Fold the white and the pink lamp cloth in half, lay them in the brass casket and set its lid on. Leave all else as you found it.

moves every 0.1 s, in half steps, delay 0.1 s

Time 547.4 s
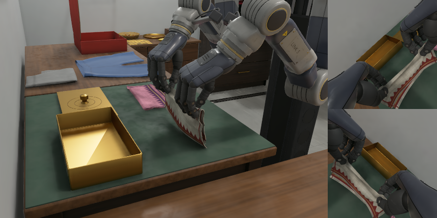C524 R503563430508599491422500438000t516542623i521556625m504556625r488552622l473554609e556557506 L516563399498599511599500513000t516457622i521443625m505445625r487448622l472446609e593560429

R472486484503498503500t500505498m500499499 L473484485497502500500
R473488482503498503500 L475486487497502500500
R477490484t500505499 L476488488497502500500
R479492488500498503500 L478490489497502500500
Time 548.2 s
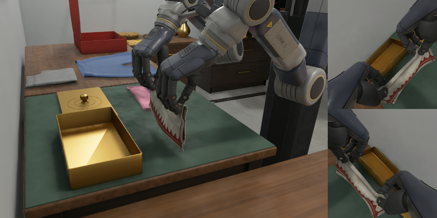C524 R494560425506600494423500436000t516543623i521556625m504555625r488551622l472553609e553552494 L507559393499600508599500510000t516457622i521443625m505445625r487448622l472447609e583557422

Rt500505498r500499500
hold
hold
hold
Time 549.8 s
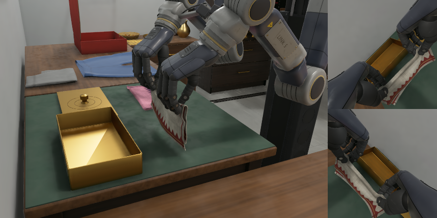C524 R494560425506600494423500436000t516543623i521556625m504555625r488550622l472553609e553552495 L507559393499600508599500510000t516457622i521443625m505445625r487448622l472447609e584557422

R491496498 L490494499
R481490495 L480490496498502499500
R472486492500498500500 L472488492
R468486491 L469486490
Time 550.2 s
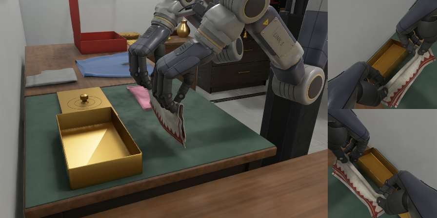C524 R491559424506600494423500436000t516543623i521556625m504555625r488550622l472553609e552551493 L504558392499600508600500510000t516457622i521443625m505445625r487448622l472447609e581556420

R465484489 L465486489499502502500
R462486486502498501500 L461488488
R459490484 L458492488499502502500
R456496484 L456496487
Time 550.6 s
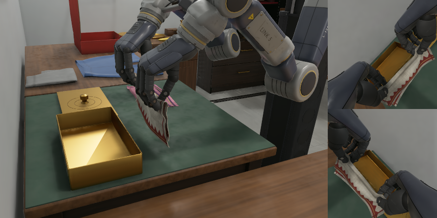C524 R483556420506600495424501435000t516543623i521556625m504555625r488550622l472553609e547547487 L495556389499600508600500508000t516457622i521443625m505445625r487448622l472447609e575552416

R454500483 L452500483
R453502481 L447502479
R456502481t500506498m500498500 L450502482t500495499i499506498m500501499
R460506482t500505498 L456506487t500493498i499507498m500502499
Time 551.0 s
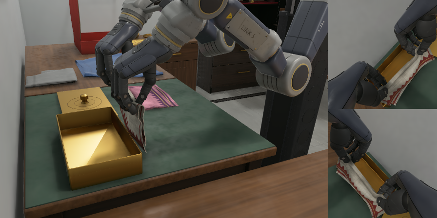C524 R472556416506600495424501434000t516543623i521556625m504555625r488550622l472553609e541543481 L484556385499600508600500508000t516457622i521443625m505445625r487448622l472447609e568547413

R466518487 L467518493498500499500t500491497i499508497
R472532490498500499500m500499499 L475530495t501489495i499510496m500503499
R478540492500500497500 L480536493501500498500t501491496i500509497r500501500
R480540493501500496500t500507498i500494498m500499499 L482538493503500497500t500496499i500506498m500501500
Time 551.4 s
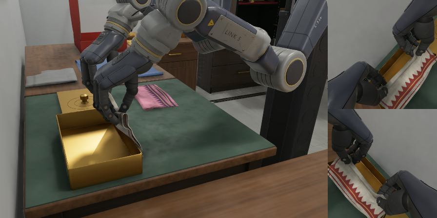C524 R465562412507600495425502434000t516542623i521556625m504555625r488550622l472553609e536540479 L477562383501600508600499508000t516456622i521443626m504445624r487448622l472447609e564544411

R482536493501500496500t500506498 L484536494501500496500
R483530496501500496500 L485532496501500496500i499506498
R487526497501500496500 L487526497501500496500l500501500
R490522499 L490522499t500495498
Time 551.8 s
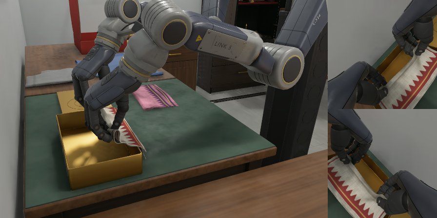C524 R461570411511599497425506434000t516543623i522556625m504555625r488550622l472553609e533538479 L473570381505599510600495508000t516457623i521443626m504445625r487449622l472447609e562542410

R496514502501500498500 L497512500i500507498
L500502500500500500500
R502498501
hold
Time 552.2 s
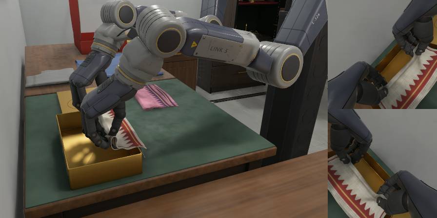C524 R460573410512599497425508434000t516543623i522556625m504555625r488550622l472553609e531537479 L472572380506599510600494507000t516457623i521444626m504445625r487449622l472448609e561541410

hold
hold
hold
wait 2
R499502502499500502500 L499504502
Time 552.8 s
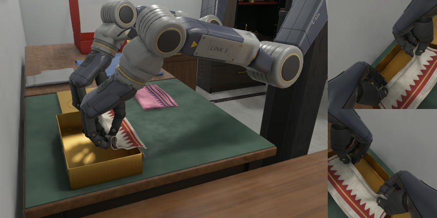C524 R460573410512599497425507434000t516543623i522556625m504555625r488550622l472553609e531537479 L472572380506599510600494508000t516457623i521444626m504445625r487449622l472448609e561541410

R497504500 L496508499499500502500
R497506500499502502500 L496508499
R496504499 L496508499
R497504500500500503500 L496508499499500502500
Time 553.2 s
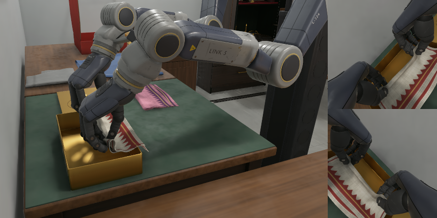C524 R459574410511599497424506435000t516543623i522556625m504555625r488550622l472553609e531537479 L471574380505599509600494508000t516457623i521444626m504445625r487449622l472448609e561541410

R496504499 L496508499
R496508499499500502500 L496508499499500502500
R496508499499500502500 L496506499
R496508499499500502500 L496506499499498502500
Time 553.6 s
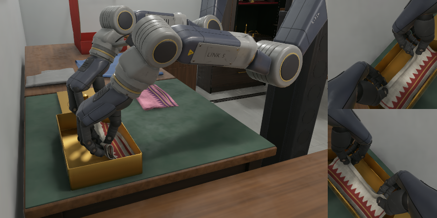C524 R458576409510599496424505435000t516543623i522556625m504555625r488550622l472553609e531537479 L470576379504600509600495508000t516457623i521444626m504445625r487449622l472448609e560541410

R496506499499500504500 L496506499
R496506499 L496508499500500503500
R495506496499500502500 L496506499499500504500
R494504498497500503500 L494506498
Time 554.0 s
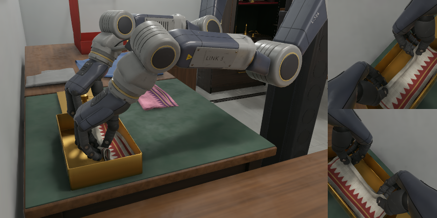C524 R456577408508600496424503435000t516543623i522556625m504555625r488550622l472553609e530537479 L468578378502600509600497508000t516457623i521444626m504445625r487449622l472448609e560541410

R496506499 L494508498499500502500
R496506499497500503500 L494506500497500503500
R493504499 L494506500499500504500
R494506500499500504500 L496506499499500504500
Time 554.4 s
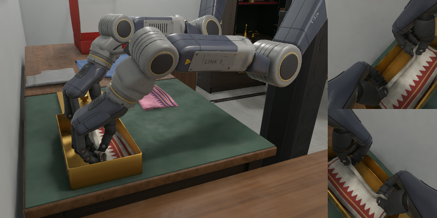C524 R455579407506600495424501435000t516543623i522556625m504555625r488550622l472553609e530537480 L466580378500600507600499508000t516457623i521444626m504445625r487449622l472448609e560541410

R493504499 L494506498
R493506499500500503500 L493506499497500503500
R492502501497502503500 L491504498
R494502500497500503500 L493504499499500504500
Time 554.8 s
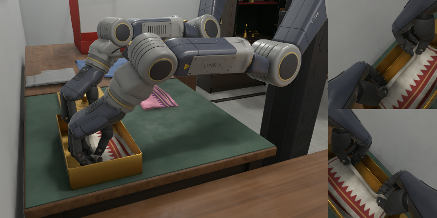C524 R453580407504600494424499435000t516543623i522556625m504555625r488550622l472553609e529537480 L465582377498600506600501508000t516457623i521444626m504445625r487449622l472448609e560541410

R493502499499500504500 L491500498499500504500
R493502496499500504500 L493502499497500503500
R493500496497500503500 L491500498497500503500
R496500499
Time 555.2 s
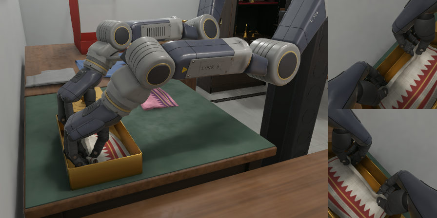C524 R451581406501600493424496435000t516543623i522556625m504555625r488550622l472553609e528537480 L463582376496600505600504508000t516457623i521444626m504445625r487449622l472448609e559540410

R503498503500500500500 L503498503t500493497i499507497m500501499
Lt500492497
hold
hold
hold
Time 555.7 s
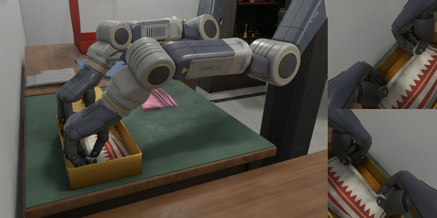C524 R451581406501600493424496435000t516543623i522556625m504555625r488550622l472553609e528537480 L462582376495600505600505508000t516457623i521444625m504446625r487449622l472448609e559540410

hold
R505498504t500505498i499495498 L506496505
R508496506t500501499i499498499m500501500r500503500l500503500 L510496506t500498499i500504498m500499500r500497500l500497500
R512496507499500502500t500491501i500506500m500508501r500511500l499511501 L513494506t500509501i500495500m500492501r500492500l501493500
R512494507t500486502i500509500m500510501r500516501l500513500 L512492505t499515502i500491500m500490501r500487500l500486500
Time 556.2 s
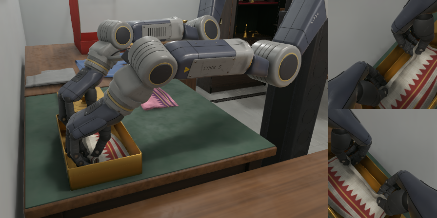C524 R452581406501600493424496435000t515542623i521556625m504556625r488552622l472555609e529537480 L464582377495600505600504508000t516457623i521444625m504445625r487448621l472446609e560541410

R506490505i500509500r500511500 L507490504t500514502m500491501r501491500l500489500
R502488501m500504500l501506500 L503488503t500508501m500496500r500493500l500492500
R497484500l500503500 L497486500
R493480499r500501500 L493480499
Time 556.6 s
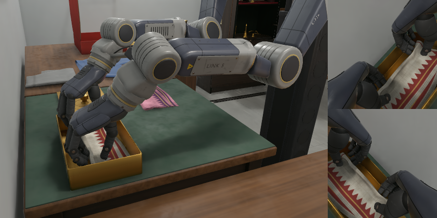C524 R453579407500600492424495435021t515529625i521565625m504565625r488565622l473567609e530538481 L465580377495600505600504508022t515472625i521435625m504435625r488436621l473433609e561542411

R491476498501500498500 L490474499501502498500r500499500
R494474498501500496500 L490470499
R497474500501500496500 L496468499503500497500
R500474503501500496500t500498499i500502500m500502500r500502500l500502500 L500468500501500496500t500501500i500498500m500498500r500498500l500498500
